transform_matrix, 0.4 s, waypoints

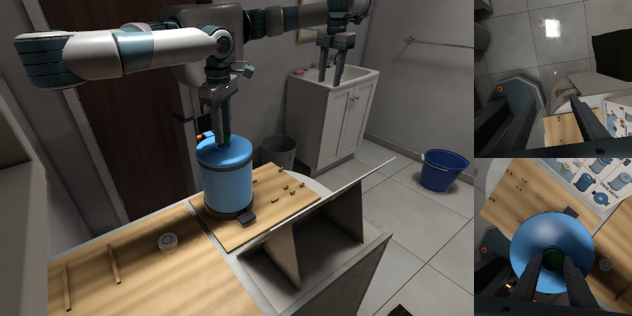R 427 -240 288, -1 0 -100, 36 -93 0, 37. L 472 237 348, 0 0 -100, 99 -17 0, 60. Base. Camera 968 -635 655, -64 53 -56, 66 75 -5
right matrix: 0.933 0.359 -0.006 0.427 0.359 -0.933 -0.003 -0.240 -0.007 0.001 -1.000 0.288; gripper: 0.037
left matrix: 0.165 0.986 -0.002 0.472 0.986 -0.165 0.004 0.237 0.004 -0.003 -1.000 0.348; gripper: 0.060
base: 0.000 0.000 0.000

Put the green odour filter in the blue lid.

right matrix: 0.934 0.358 -0.003 0.428 0.358 -0.934 0.002 -0.237 -0.001 -0.003 -1.000 0.283; gripper: 0.027
left matrix: 0.165 0.986 -0.001 0.472 0.986 -0.165 0.005 0.236 0.005 -0.002 -1.000 0.349
base: 0.000 0.000 0.001
